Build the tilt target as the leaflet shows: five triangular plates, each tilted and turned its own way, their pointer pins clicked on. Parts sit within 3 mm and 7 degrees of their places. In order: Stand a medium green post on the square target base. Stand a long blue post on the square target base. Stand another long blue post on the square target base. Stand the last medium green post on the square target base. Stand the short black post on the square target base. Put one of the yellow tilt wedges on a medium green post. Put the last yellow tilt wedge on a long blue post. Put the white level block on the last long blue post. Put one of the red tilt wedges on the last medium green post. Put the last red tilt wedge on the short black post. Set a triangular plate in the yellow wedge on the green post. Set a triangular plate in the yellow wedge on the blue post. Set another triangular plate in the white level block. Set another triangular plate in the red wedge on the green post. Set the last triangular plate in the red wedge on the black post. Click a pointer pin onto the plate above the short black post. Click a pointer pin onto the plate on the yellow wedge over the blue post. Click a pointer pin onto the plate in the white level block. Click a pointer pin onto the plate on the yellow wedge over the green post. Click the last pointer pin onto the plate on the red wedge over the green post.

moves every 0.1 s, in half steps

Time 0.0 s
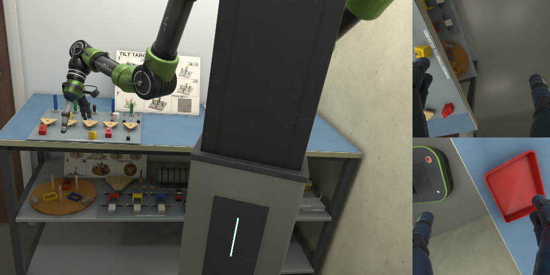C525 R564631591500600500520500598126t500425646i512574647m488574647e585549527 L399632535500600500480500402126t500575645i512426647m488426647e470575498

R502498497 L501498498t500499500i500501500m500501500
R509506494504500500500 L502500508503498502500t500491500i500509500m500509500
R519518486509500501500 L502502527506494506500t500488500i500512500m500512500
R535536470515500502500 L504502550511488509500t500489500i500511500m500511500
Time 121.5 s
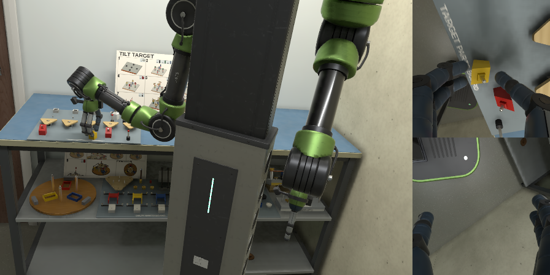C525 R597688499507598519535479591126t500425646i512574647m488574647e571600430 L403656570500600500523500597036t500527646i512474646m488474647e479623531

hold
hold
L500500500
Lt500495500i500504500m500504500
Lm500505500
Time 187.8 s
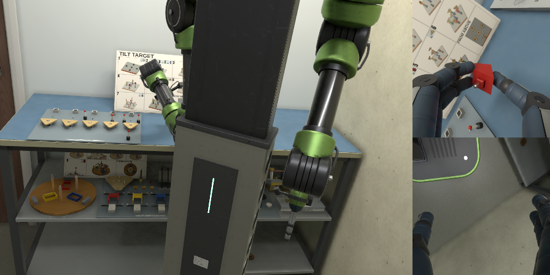C525 R598688499507598519535479591126t500425646i512574647m488574647e571600430 L474631616515550585550570450019t500519645i512483646m488483647e501621511

L539498518507532533500
L539498518508532531500
L539498518507532533500
L540498519507534533500
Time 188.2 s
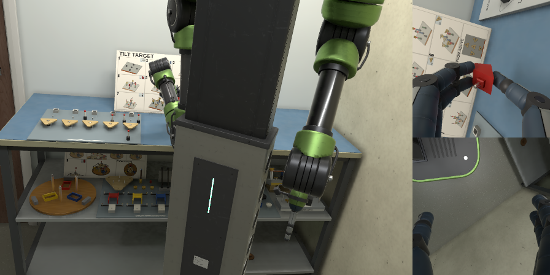C525 R598688499507598519535479591126t500425646i512574647m488574647e571600430 L481630620522550584525580446019t500519645i512483646m488483647e498621510

L540498519507534533500
L540498519507534533500
L540500516507532533500
L540500516507532533500
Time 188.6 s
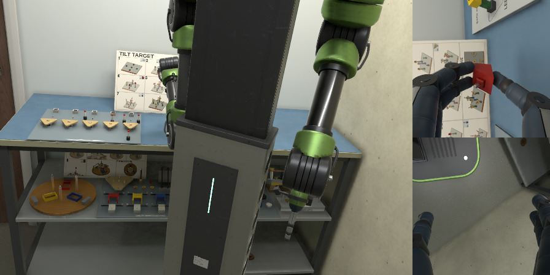C525 R598688499507598519535479591126t500425646i512574647m488574647e571600430 L490630623529552580493585448019t500519645i512483646m488483647e494622512

L540500516507532533500
L540498516507534533500
L540500516507534533500
L540500516507534533500
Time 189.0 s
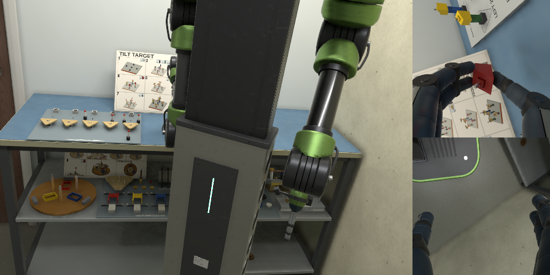C525 R598688499507598519535479591126t500425646i512574647m488574647e571600430 L497630626534555576465583456019t500519645i512483646m488483647e492622514

L540500516507534533500
L540498516507534533500
L539500513507534533500
L539500513507534530500
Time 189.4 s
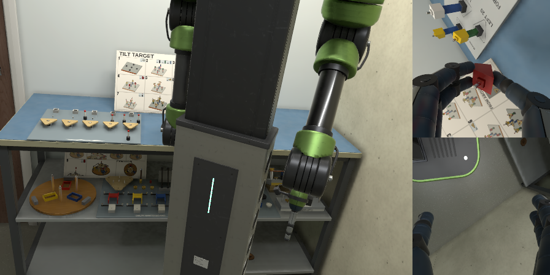C525 R598688499507598519535479591126t500425646i512574647m488574647e571600430 L504631629537559571441575469019t500519645i512483646m488483647e490623518

L539500513507534530500
L538500515507534530500
L539500513506534532500
L539500513506534532500
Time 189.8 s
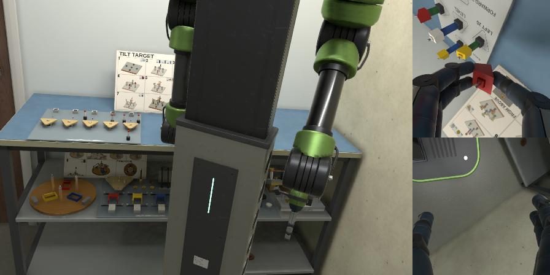C525 R598688499507598519535479591126t500425646i512574647m488574647e571600430 L510631631540564566425564483019t500519645i512483646m488483647e489623522

L539500513506536532500
L538502510507536530500
L538500510505536529500
L538502510505536529500
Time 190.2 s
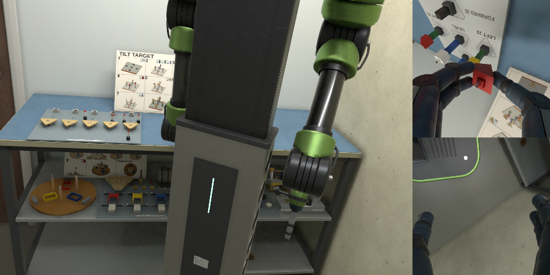C525 R598688499507598519535479591126t500425646i512574647m488574647e571600430 L517631633541570559412546505019t500519645i512483646m488483647e490623526

L538502510505536529500
L536500511504536527500
L525500506503524518500
L512500503501512510500
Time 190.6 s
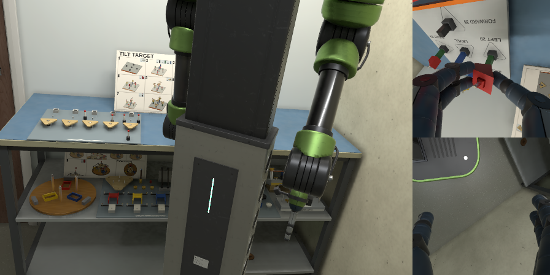C525 R598688500507598519535479591126t500425646i512574647m488574647e571600430 L524632635540576552408531525019t500519645i512483646m488483647e491623530

hold
hold
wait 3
L499498497
hold
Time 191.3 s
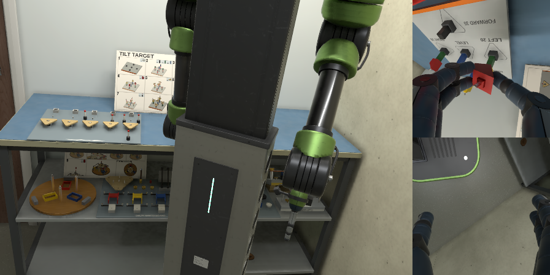C525 R598688500507598519535479591126t500425646i512574647m488574647e571600430 L524632635539576551408530526019t500519645i512483646m488483647e491623530

hold
L498500499
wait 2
L512500503501514510500
L526500507503526518500
